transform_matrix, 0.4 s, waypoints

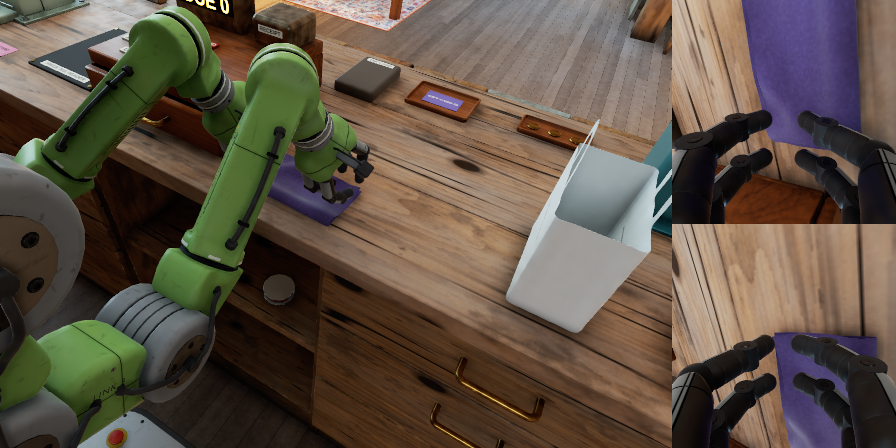R 550 -212 955, 53 -9 -85, -83 14 -53, 12, tips 18 -15 146, 18 14 146, -18 15 146, -18 -15 146. L 544 -57 953, 51 -14 -85, -82 22 -53, 19, tips 19 18 146, 18 -18 146, -18 -17 146, -18 18 146. Camera 51 -458 1414, 63 32 -71, 51 -86 7
right matrix: -0.171 -0.833 0.526 0.550 -0.985 0.145 -0.091 -0.212 0.000 -0.534 -0.846 0.955; gripper: 0.012; thumb: 0.018 -0.015 0.146; index: 0.018 0.014 0.146; middle: -0.018 0.015 0.146; ring: -0.018 -0.015 0.146
left matrix: -0.258 -0.818 0.514 0.544 -0.966 0.219 -0.136 -0.057 -0.002 -0.532 -0.847 0.953; gripper: 0.019; thumb: 0.019 0.018 0.146; index: 0.018 -0.018 0.146; middle: -0.018 -0.017 0.146; ring: -0.018 0.018 0.146

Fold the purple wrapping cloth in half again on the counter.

right matrix: -0.172 -0.813 0.556 0.570 -0.985 0.146 -0.091 -0.213 -0.007 -0.564 -0.826 0.965; gripper: 0.031; thumb: 0.018 -0.025 0.146; index: 0.018 0.025 0.146; middle: -0.018 0.025 0.146; ring: -0.018 -0.025 0.146
left matrix: -0.258 -0.798 0.545 0.564 -0.966 0.215 -0.143 -0.058 -0.003 -0.563 -0.826 0.963; gripper: 0.033; thumb: 0.019 0.025 0.146; index: 0.018 -0.026 0.146; middle: -0.018 -0.026 0.146; ring: -0.018 0.025 0.146
